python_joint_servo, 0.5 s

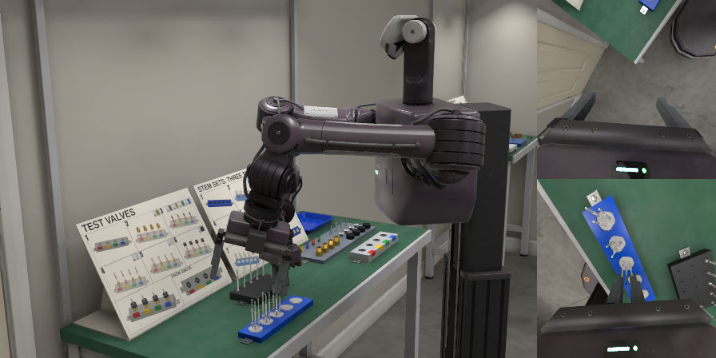R joints 99 9 -114 103 -66 4 -30, 393 7 878, 0 -1 -100, 53 -85 1, 12. L joints 143 70 -138 101 -74 18 -159, 500 384 1060, 23 -14 -96, -96 12 -25, 110. Torso joints 739. Base. Camera 571 1554 1519, -10 -97 -22, -99 10 -2
right.servo_j([1.727, 0.159, -1.994, 1.791, -1.155, 0.063, -0.519])
right.gripper.move(0.012)
left.servo_j([2.501, 1.216, -2.404, 1.765, -1.291, 0.314, -2.777])
left.gripper.move(0.110)
torso.move(0.739)
base.move(0.000, 0.000, 0.000)

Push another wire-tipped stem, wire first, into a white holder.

right.servo_j([1.807, 0.262, -1.970, 1.897, -1.180, 0.109, -0.624])
left.servo_j([2.501, 1.216, -2.403, 1.767, -1.291, 0.313, -2.775])
